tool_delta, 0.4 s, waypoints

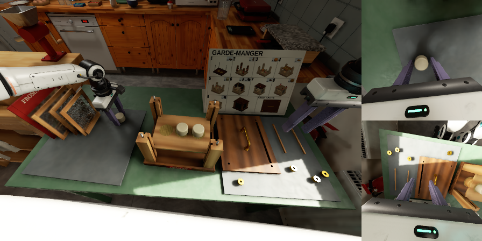R 362 347 236, -1 100 1, -100 -1 6, 50. L -303 521 414, 0 100 0, -11 0 -99, 59. Base. Head 6 53. Camera 545, 0 80 61, 100 0 0

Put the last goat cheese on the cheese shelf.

L500500500500500500494 E500500
